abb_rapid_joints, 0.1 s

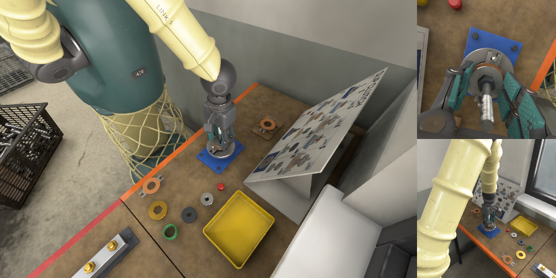R joints 145 -4 28 117 -25 -33 -45, 601 22 87, 0 -1 -100, -100 -3 0, 49. Torso joints 608. Base. Camera 874 -261 588, -47 40 -79, 71 70 -7
MoveAbsJ [145.5,-3.5,27.9,117.2,-24.6,-32.8,-45.5], vmax, fine, tool0;
g_MoveTo 49.4;
Set_torso [608.1];
Set_base [0.0,0.0,0.0];

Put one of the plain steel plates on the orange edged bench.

MoveAbsJ [145.9,-3.3,28.1,117.2,-24.4,-33.2,-45.5], vmax, fine, tool0;
g_MoveTo 44.0;
